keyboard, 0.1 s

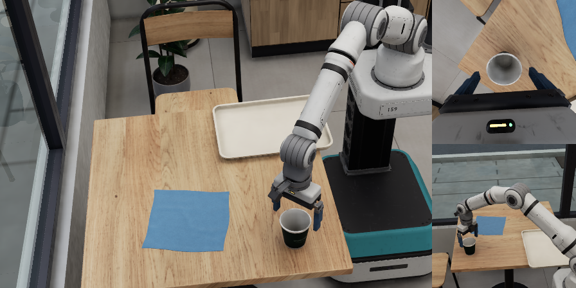R 132 1319 1177, 1 100 0, -79 1 61, 110. Camera 1421, -4 67 74, 100 6 0

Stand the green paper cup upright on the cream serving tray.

> f12 e1 x26
